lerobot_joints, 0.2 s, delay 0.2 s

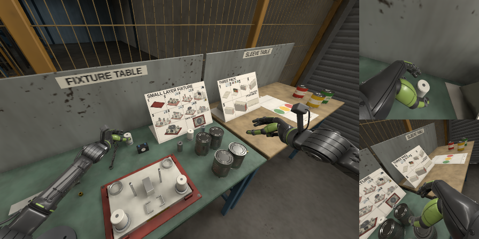R joints 26 77 -24 125 40 -50 115, 519 -304 240, 56 60 -57, 74 -68 1, 60, tips 15 9 124, 24 85 125, 6 84 125, -10 40 66, -21 39 60. L joints 27 42 -28 89 16 -38 105, 644 309 75, 64 -54 -54, -64 -76 0, 63, tips 14 -8 125, 24 -86 126, 6 -86 126, -10 -40 66, -21 -39 59. Torso joints 439. Base. Camera 109 -1 584, 80 0 -60, 0 -100 0
{"right_j1.pos": 26.3, "right_j2.pos": 77.2, "right_j3.pos": -23.6, "right_j4.pos": 125.1, "right_j5.pos": 40.0, "right_j6.pos": -49.7, "right_j7.pos": 115.1, "right_grip.pos": 63, "right_thumb_x.pos": 14.6, "right_thumb_y.pos": 8.8, "right_thumb_z.pos": 124.3, "right_index_x.pos": 24.0, "right_index_y.pos": 84.6, "right_index_z.pos": 125.5, "right_middle_x.pos": 5.8, "right_middle_y.pos": 83.8, "right_middle_z.pos": 125.0, "right_ring_x.pos": -9.7, "right_ring_y.pos": 40.1, "right_ring_z.pos": 65.8, "right_little_x.pos": -21.3, "right_little_y.pos": 38.7, "right_little_z.pos": 59.9, "left_j1.pos": 26.6, "left_j2.pos": 42.5, "left_j3.pos": -27.9, "left_j4.pos": 89.5, "left_j5.pos": 15.8, "left_j6.pos": -38.0, "left_j7.pos": 105.5, "left_grip.pos": 65, "left_thumb_x.pos": 14.5, "left_thumb_y.pos": -8.0, "left_thumb_z.pos": 124.5, "left_index_x.pos": 23.7, "left_index_y.pos": -86.0, "left_index_z.pos": 125.8, "left_middle_x.pos": 6.5, "left_middle_y.pos": -85.7, "left_middle_z.pos": 125.7, "left_ring_x.pos": -9.8, "left_ring_y.pos": -40.4, "left_ring_z.pos": 66.2, "left_little_x.pos": -21.1, "left_little_y.pos": -39.4, "left_little_z.pos": 59.4, "t1.pos": 439.4, "forward.pos": 0.0, "left.pos": 0.0, "turn_left.pos": 0.0}

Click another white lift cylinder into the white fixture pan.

{"right_j1.pos": 26.3, "right_j2.pos": 77.3, "right_j3.pos": -23.6, "right_j4.pos": 125.1, "right_j5.pos": 40.0, "right_j6.pos": -49.7, "right_j7.pos": 115.2, "right_grip.pos": 63, "right_thumb_x.pos": 14.5, "right_thumb_y.pos": 8.9, "right_thumb_z.pos": 124.3, "right_index_x.pos": 23.9, "right_index_y.pos": 85.0, "right_index_z.pos": 125.4, "right_middle_x.pos": 5.7, "right_middle_y.pos": 84.5, "right_middle_z.pos": 125.0, "right_ring_x.pos": -9.8, "right_ring_y.pos": 40.0, "right_ring_z.pos": 65.7, "right_little_x.pos": -21.1, "right_little_y.pos": 38.6, "right_little_z.pos": 59.9, "left_j1.pos": 26.6, "left_j2.pos": 38.6, "left_j3.pos": -28.2, "left_j4.pos": 84.9, "left_j5.pos": 12.6, "left_j6.pos": -35.1, "left_j7.pos": 105.2, "left_grip.pos": 66, "left_thumb_x.pos": 14.6, "left_thumb_y.pos": -8.1, "left_thumb_z.pos": 124.0, "left_index_x.pos": 23.6, "left_index_y.pos": -85.8, "left_index_z.pos": 125.8, "left_middle_x.pos": 6.5, "left_middle_y.pos": -85.8, "left_middle_z.pos": 125.7, "left_ring_x.pos": -9.9, "left_ring_y.pos": -40.6, "left_ring_z.pos": 66.3, "left_little_x.pos": -21.5, "left_little_y.pos": -39.3, "left_little_z.pos": 59.0, "t1.pos": 439.4, "forward.pos": 0.0, "left.pos": 0.0, "turn_left.pos": 0.0}
